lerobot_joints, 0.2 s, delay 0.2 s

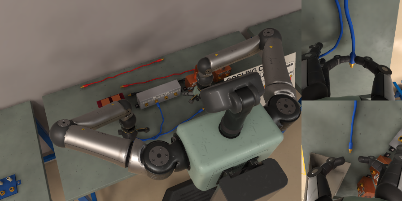R joints 95 32 -113 119 -73 -7 150, 428 -149 92, 2 -5 -100, 91 42 0, 30, tips 0 -25 129, 23 103 129, 0 22 130, -23 103 129. L joints 96 56 -123 128 -67 -16 140, 371 274 58, 1 3 -100, -95 33 0, 8, tips 0 15 129, 23 -78 145, 0 -11 131, -23 -79 144. Torso joints 829. Base. Camera -241 353 1372, 52 -17 -84, -37 -93 -4
{"right_j1.pos": 95.3, "right_j2.pos": 32.2, "right_j3.pos": -112.6, "right_j4.pos": 118.7, "right_j5.pos": -73.0, "right_j6.pos": -7.0, "right_j7.pos": 149.8, "right_grip.pos": 23, "right_thumb_x.pos": 0.0, "right_thumb_y.pos": -24.9, "right_thumb_z.pos": 128.8, "right_index_x.pos": 23.0, "right_index_y.pos": 103.1, "right_index_z.pos": 128.6, "right_middle_x.pos": 0.0, "right_middle_y.pos": 22.3, "right_middle_z.pos": 130.3, "right_ring_x.pos": -23.0, "right_ring_y.pos": 103.1, "right_ring_z.pos": 128.6, "left_j1.pos": 95.7, "left_j2.pos": 55.5, "left_j3.pos": -122.7, "left_j4.pos": 128.2, "left_j5.pos": -67.0, "left_j6.pos": -15.6, "left_j7.pos": 140.0, "left_grip.pos": 7, "left_thumb_x.pos": 0.0, "left_thumb_y.pos": 15.4, "left_thumb_z.pos": 129.2, "left_index_x.pos": 23.0, "left_index_y.pos": -78.0, "left_index_z.pos": 144.6, "left_middle_x.pos": 0.0, "left_middle_y.pos": -10.6, "left_middle_z.pos": 131.1, "left_ring_x.pos": -23.0, "left_ring_y.pos": -79.1, "left_ring_z.pos": 144.4, "t1.pos": 828.9, "forward.pos": 0.0, "left.pos": 0.0, "turn_left.pos": 0.0}

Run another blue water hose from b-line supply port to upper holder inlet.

{"right_j1.pos": 95.3, "right_j2.pos": 32.2, "right_j3.pos": -112.6, "right_j4.pos": 118.6, "right_j5.pos": -73.0, "right_j6.pos": -7.0, "right_j7.pos": 149.8, "right_grip.pos": 23, "right_thumb_x.pos": 0.0, "right_thumb_y.pos": -24.6, "right_thumb_z.pos": 128.5, "right_index_x.pos": 23.0, "right_index_y.pos": 102.6, "right_index_z.pos": 128.2, "right_middle_x.pos": 0.0, "right_middle_y.pos": 22.6, "right_middle_z.pos": 130.5, "right_ring_x.pos": -23.0, "right_ring_y.pos": 102.6, "right_ring_z.pos": 128.2, "left_j1.pos": 98.7, "left_j2.pos": 56.0, "left_j3.pos": -121.0, "left_j4.pos": 130.5, "left_j5.pos": -70.2, "left_j6.pos": -12.6, "left_j7.pos": 139.0, "left_grip.pos": 0, "left_thumb_x.pos": 0.0, "left_thumb_y.pos": 8.4, "left_thumb_z.pos": 125.1, "left_index_x.pos": 23.0, "left_index_y.pos": -78.4, "left_index_z.pos": 144.6, "left_middle_x.pos": 0.0, "left_middle_y.pos": 1.2, "left_middle_z.pos": 124.1, "left_ring_x.pos": -23.0, "left_ring_y.pos": -77.3, "left_ring_z.pos": 145.0, "t1.pos": 828.8, "forward.pos": -0.2, "left.pos": -0.1, "turn_left.pos": 0.0}
